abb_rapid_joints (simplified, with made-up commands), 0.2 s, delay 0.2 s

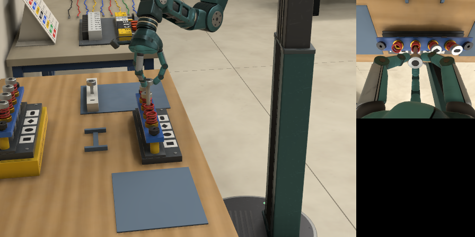R joints -48 26 94 14 -82 162, 386 387 1045, -1 1 -100, -36 -93 0, 29, tips 0 -23 152, 19 11 152, -20 12 152. Torso joints 832. Base. Camera 270 2016 1627, 1 -92 -40, -100 -1 -1
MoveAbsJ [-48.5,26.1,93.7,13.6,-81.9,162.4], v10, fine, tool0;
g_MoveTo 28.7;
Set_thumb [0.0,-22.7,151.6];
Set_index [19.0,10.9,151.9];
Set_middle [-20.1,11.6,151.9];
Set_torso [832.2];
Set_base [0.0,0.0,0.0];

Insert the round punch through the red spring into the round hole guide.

MoveAbsJ [-48.4,25.4,92.7,13.7,-80.1,161.9], v30, fine, tool0;
g_MoveTo 13.6;
Set_thumb [0.0,-14.0,147.7];
Set_index [5.1,3.0,144.9];
Set_middle [-10.1,2.6,146.9];
Set_base [-0.1,0.0,0.0];
